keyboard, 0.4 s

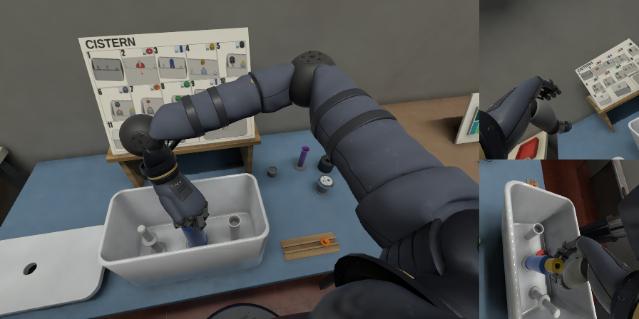R -122 468 229, -25 97 -1, 82 20 -54, 27, tips 10 25 124, 24 70 126, 6 64 124, -10 43 56, -22 42 50. L -458 168 154, 12 81 58, 8 57 -81, 65, tips 15 -7 124, 21 -87 125, 4 -86 125, -12 -87 122, -27 -88 110. Base. Head -26 49. Camera 670, 0 76 65, 100 0 0

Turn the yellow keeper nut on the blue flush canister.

R> r1 e39 z19 thumb 3 -10 0 index 0 5 0 middle 1 12 1 ring 1 -3 4 little 0 -2 5
